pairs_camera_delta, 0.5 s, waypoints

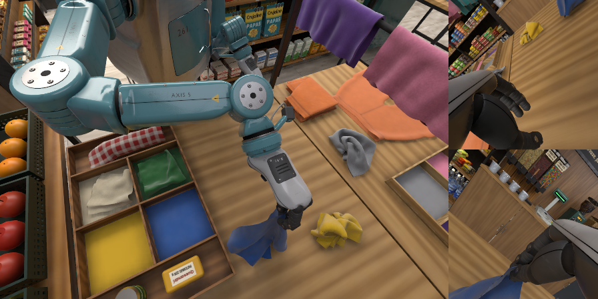R 113 125 372, 10 77 63, 39 55 -74, 0, tips 15 41 126, 22 49 125, 6 48 126. L 96 -199 753, 2 58 81, -71 -56 43, 36, tips 15 -21 124, 21 -72 125, 4 -72 125. Base. Camera 1379, 4 -53 -85

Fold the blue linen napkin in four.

R: position x=+0 y=-50 z=-20 rotation rx=+2.7 ry=-1.5 rz=-0.2 thumb thumb_x=+3 thumb_y=+31 thumb_z=-14 index index_x=-3 index_y=-19 index_z=-9 middle middle_x=-1 middle_y=-11 middle_z=-6 | L: position x=+0 y=+0 z=+0 grip=+1 thumb thumb_x=+0 thumb_y=+0 thumb_z=+0 index index_x=+0 index_y=+0 index_z=+0 middle middle_x=+0 middle_y=+0 middle_z=+0
